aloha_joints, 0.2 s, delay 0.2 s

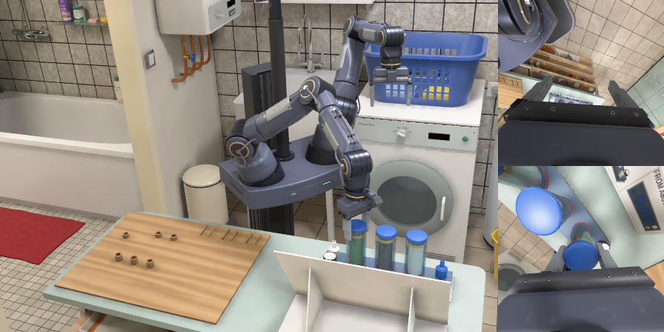R joints -44 68 -66 70 40 72 161, 577 -103 152, 0 0 -100, 11 -99 0, 57. L joints -32 -31 -16 116 -24 89 -19, 248 282 353, 17 -11 -98, 56 83 0, 110. Torso joints 588. Base. Camera 1698 -949 1125, -80 37 -47, 46 89 -8
[-0.555, -0.538, -0.276, 2.026, -0.414, 1.545, -0.327, 1.00, -0.768, 1.183, -1.154, 1.223, 0.706, 1.248, 2.812, 0.52, 0.588, 0.000, 0.000, 0.000]

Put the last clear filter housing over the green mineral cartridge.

[-0.555, -0.537, -0.276, 2.025, -0.413, 1.545, -0.327, 1.00, -0.774, 1.204, -1.181, 1.223, 0.737, 1.257, 2.980, 0.44, 0.588, 0.000, 0.000, 0.000]
